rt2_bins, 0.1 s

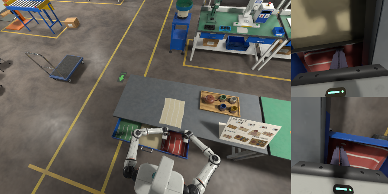R 527 -183 694, 8 8 -99, -100 1 -8, 5. L 502 8 695, 5 -13 -99, 100 0 5, 3. Base. Camera 88 20 2284, 48 20 -85, 26 -96 -8

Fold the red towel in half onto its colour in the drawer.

0 128 128 129 128 128 128 240 128 128 128 128 128 128 242 128 128 128
